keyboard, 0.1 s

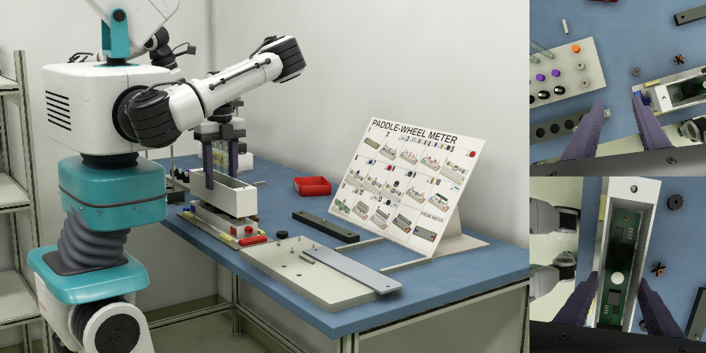R -117 423 1638, 0 100 0, 85 0 53, 58. L -221 300 1832, 30 94 13, 40 0 -92, 44. Base. Camera 550, 0 24 97, 100 1 0

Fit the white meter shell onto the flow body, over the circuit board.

R> f7 x9
